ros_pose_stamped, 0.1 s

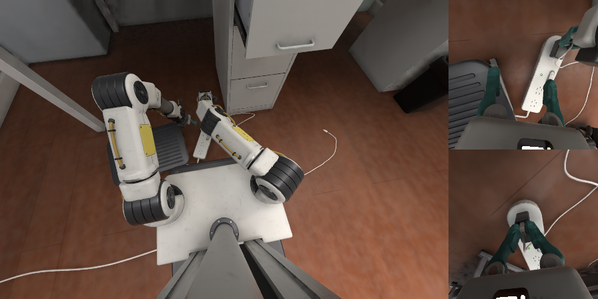R 559 -12 80, 1 0 -100, -41 -91 0, 6. L 500 112 158, 32 -12 -94, -34 -94 0, 72. Camera -1 -10 889, 38 -7 -92, -18 -98 0
right_pose: {position: {x: 0.5586, y: -0.0125, z: 0.0802}, orientation: {x: 0.978, y: -0.209, z: 0.004, w: 0.000}}
right_gripper: {position: 0.0061}
left_pose: {position: {x: 0.5002, y: 0.1120, z: 0.1584}, orientation: {x: 0.970, y: -0.169, z: 0.170, w: 0.031}}
left_gripper: {position: 0.0720}

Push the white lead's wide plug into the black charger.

right_pose: {position: {x: 0.5589, y: -0.0124, z: 0.0786}, orientation: {x: 0.978, y: -0.210, z: 0.002, w: 0.000}}
right_gripper: {position: 0.0000}
